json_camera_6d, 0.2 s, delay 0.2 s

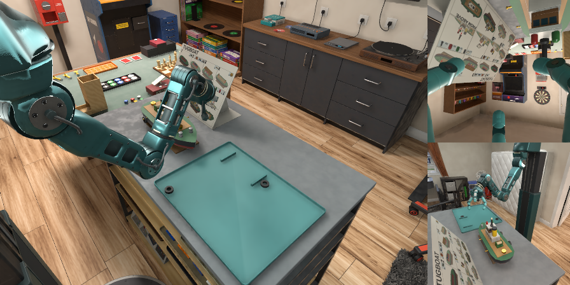R -67 -191 1024, -20 -13 97, -91 -35 -24, 95, tips 0 -56 153, 48 28 153, -48 28 153. Base. Camera 1586, 0 -78 -63
{"arm": {"position": [-0.067, -0.191, 1.024], "rotation": [-0.367, 0.929, 0.044, -0.907, -0.348, -0.237], "gripper": 0.095, "thumb": [0.000, -0.056, 0.153], "index": [0.048, 0.028, 0.153], "middle": [-0.048, 0.028, 0.153]}, "base": [0.000, 0.000, 0.000]}

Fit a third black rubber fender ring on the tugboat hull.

{"arm": {"position": [0.001, -0.138, 1.055], "rotation": [0.299, 0.859, -0.415, -0.939, 0.186, -0.291], "gripper": 0.096, "thumb": [0.000, -0.057, 0.153], "index": [0.048, 0.028, 0.153], "middle": [-0.048, 0.028, 0.153]}, "base": [0.000, 0.000, -0.001]}
